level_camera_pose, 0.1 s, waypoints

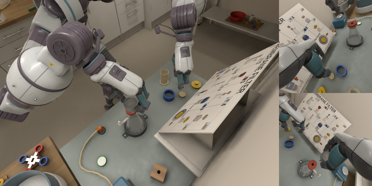R -66 429 281, 0 100 -1, 91 0 -41, 41, tips 22 26 153, 30 87 154, 5 88 154. L 125 531 449, 0 100 1, -9 -1 100, 33, tips 21 -21 153, 22 -95 155, 9 -54 93. Camera 1525, -7 80 59, 100 9 0
R483607320500600499591500459041t500500500i500500500m500500500 L531633362500600501491499600033t500500500i500500500m500500500

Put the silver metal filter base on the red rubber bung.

R480609327499600500592501461027t501515497i500490498m500495498 L531633362499600502491498600033
